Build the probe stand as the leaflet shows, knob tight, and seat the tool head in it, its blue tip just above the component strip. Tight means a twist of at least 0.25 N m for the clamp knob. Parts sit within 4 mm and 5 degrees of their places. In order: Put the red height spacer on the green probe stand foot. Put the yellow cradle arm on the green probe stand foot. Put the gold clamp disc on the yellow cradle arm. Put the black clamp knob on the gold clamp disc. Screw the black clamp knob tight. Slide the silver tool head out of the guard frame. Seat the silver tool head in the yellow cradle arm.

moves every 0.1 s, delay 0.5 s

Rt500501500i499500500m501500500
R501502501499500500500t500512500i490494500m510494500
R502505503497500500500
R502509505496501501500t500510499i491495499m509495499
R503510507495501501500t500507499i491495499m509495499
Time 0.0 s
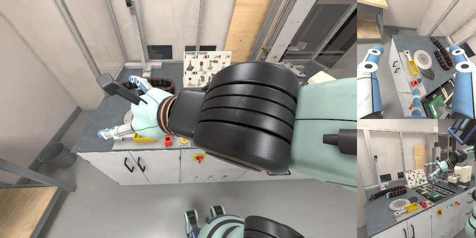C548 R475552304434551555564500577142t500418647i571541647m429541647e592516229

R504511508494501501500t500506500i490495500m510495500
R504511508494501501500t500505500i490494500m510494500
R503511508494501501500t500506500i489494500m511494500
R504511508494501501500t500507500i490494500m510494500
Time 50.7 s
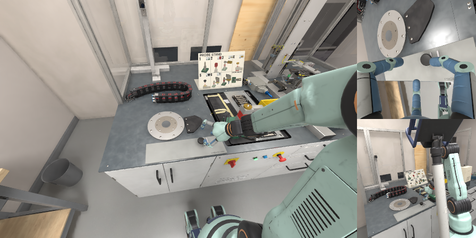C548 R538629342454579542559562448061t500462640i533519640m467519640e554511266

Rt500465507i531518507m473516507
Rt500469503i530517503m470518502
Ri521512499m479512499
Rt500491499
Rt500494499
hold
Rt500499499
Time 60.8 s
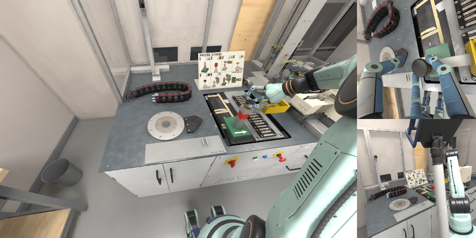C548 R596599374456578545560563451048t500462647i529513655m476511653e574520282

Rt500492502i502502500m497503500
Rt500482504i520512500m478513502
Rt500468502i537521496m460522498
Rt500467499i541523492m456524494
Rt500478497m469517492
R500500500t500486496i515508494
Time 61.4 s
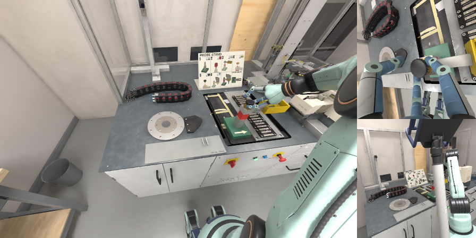C548 R596600374456578545560563450045t500462647i525515655m479513652e574521282

Rm494503497
hold
Rt500499500
R500497500t500508501i494497500m506496500
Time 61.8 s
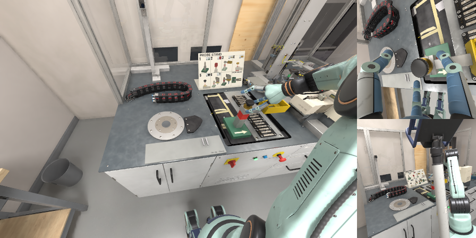C548 R596600374456578545560563451117t500430650i556533653m445533653e574521282

R500488500500498500500t500514501i490494500m510494500
R500480500500496498500t500512500i491495500m510494500
R500485501501491496500t500508499i491495499m509495499
R500494501501487494500t500505499i491495499m509495499
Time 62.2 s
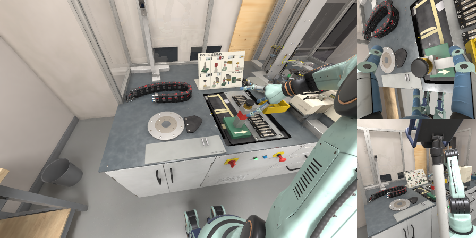C548 R596600374456578545560563451142t500417646i571541647m429541647e574521282

R501499502500485493500t500505500i491495500m510494500
R500500501500483492500t500506500i490494500m511494500
R500501501501483492500t500508500i490494500m511494500
R500501501501484493500t500508500i490494500m510494500
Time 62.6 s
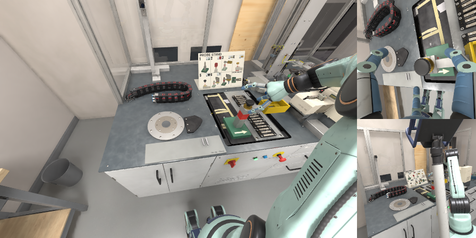C548 R596595374456578544562562452126t500429647i562535647m439535647e574520282

R500500501500484493500t500508500i490494499m510494497
R500500501500483492500t500508500i490494495m510494493
R500501501501484492500t500509500i490494491m508495492
R499501501501484493500t500509500i495497494m505497494
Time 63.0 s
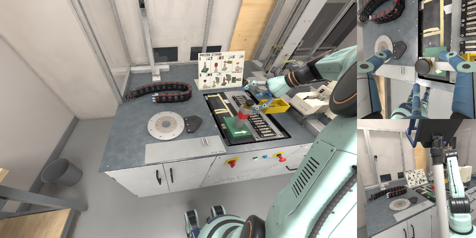C548 R596594374456583534577555468104t500436647i551529647m450529647e575522284

R500500501500484493500t500511494i496498494m503498495
R500500502500484492500t500512491m502499497
R499501501501484492500t500509493i497499498m502499498
R499500500501483492500t500506501i491495496m508495497
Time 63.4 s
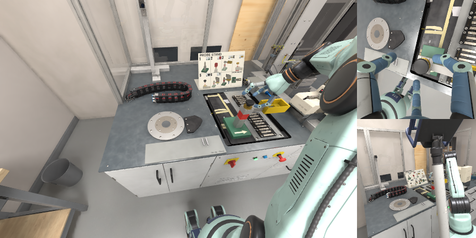C548 R597594374458587524589545490077t500446647i538522645m464521643e576525288

R500500501500484493500t500498502i500500499m500500499
R500501501500484493500t500501496m498501501
R500501501500484492500t500505494i497498499m503498499
R499500501501484492500t500511493i489494495m511494495
